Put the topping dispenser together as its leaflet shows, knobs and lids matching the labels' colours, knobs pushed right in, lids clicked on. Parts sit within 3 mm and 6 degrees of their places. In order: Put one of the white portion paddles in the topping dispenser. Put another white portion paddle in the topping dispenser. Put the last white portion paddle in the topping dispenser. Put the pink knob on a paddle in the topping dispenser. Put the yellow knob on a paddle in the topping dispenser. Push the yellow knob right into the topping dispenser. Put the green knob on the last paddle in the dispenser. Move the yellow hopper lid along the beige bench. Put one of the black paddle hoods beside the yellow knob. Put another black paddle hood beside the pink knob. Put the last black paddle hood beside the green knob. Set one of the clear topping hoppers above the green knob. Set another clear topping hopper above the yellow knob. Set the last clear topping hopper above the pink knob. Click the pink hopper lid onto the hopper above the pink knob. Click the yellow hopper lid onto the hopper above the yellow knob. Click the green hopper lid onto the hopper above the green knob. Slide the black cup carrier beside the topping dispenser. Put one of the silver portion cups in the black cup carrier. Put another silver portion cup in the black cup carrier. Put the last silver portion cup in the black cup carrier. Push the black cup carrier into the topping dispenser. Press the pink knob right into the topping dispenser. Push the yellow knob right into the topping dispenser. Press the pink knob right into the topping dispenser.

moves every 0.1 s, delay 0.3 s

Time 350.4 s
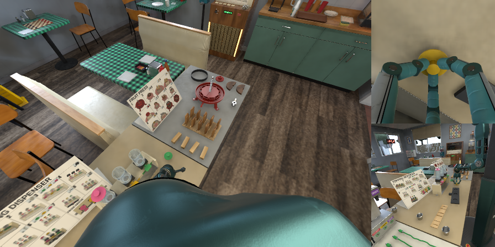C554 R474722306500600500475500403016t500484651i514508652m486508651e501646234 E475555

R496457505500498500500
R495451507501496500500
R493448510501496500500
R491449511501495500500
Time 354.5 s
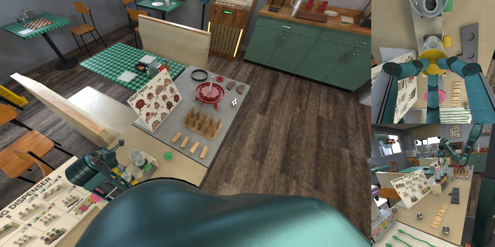C554 R424654299501600501542501409016t500484651i514508652m486508652e471643259 E475555

R500503500i486489491m513491493
Ri486489491m513491493
R500502500i486489491m513491492
R500502501i486488491m513491492
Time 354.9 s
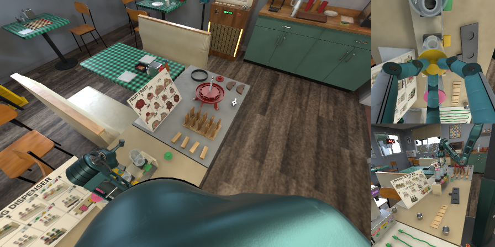C554 R424655299501600500542500409016t500484651i514508652m486508652e471643259 E475555

R500502501i486488491m513491492
R500501500i486488491m513491493
Ri486488491m513491493
Ri486488491m513491493
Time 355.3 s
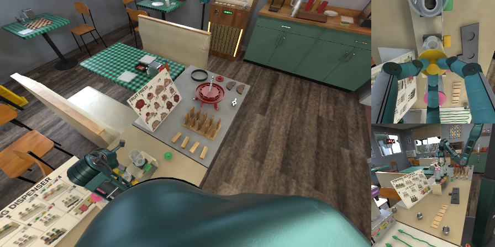C554 R424656299501600500542500409016t500484651i514508652m486508652e472644259 E475555

Ri486488491m513491493
Ri486488491m513491493
Ri486488491m513491493
R500501500i486488491m513491492
Ri487488491m513491492
R500502500i487488491m513491492
R500503500i487488491m512491493
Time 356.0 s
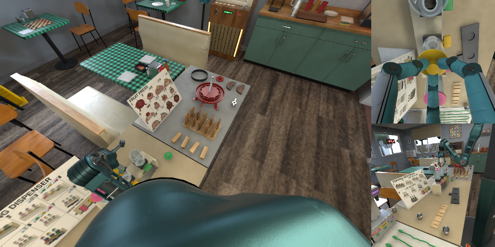C554 R424656299501600500542500409016t500484651i514508652m486508652e472644259 E475555

R500503500i487488491m512491493
R500504500i487488491m512491493
R501505500i487488491m512491493
R501506500i487488492m512491493
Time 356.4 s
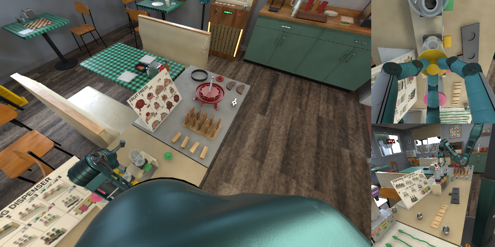C554 R424657299501600501542500409016t500484651i514508652m486508651e473644259 E475555

Rt500512495i487488492m512491493
R501506501i487488492m512491494
Rt500511495i487488492m512491494
Ri487488492m512491494
